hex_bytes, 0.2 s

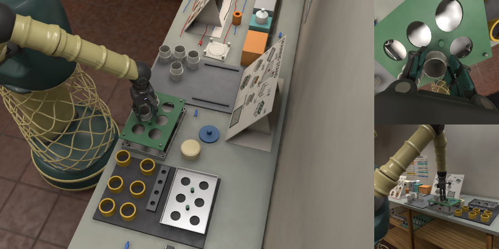R -177 1234 936, 0 100 0, -91 0 -42, 51. Camera 1354, -1 82 58, 100 1 0

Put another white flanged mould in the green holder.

80280880F800800800A26
